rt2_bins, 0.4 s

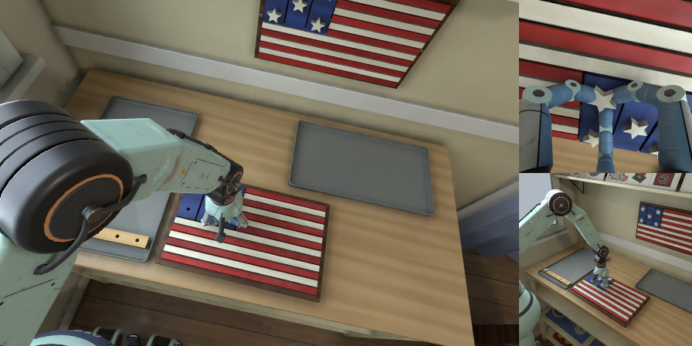R 425 -263 866, -1 -7 -100, 40 91 -7, 20, tips 0 -21 132, 16 7 131, -13 8 131. Base. Camera 160 -308 1647, 47 -3 -88, 14 -99 10

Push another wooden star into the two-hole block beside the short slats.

0 128 128 130 128 128 128 220 128 124 130 129 130 128 128 131 128 128 128 128
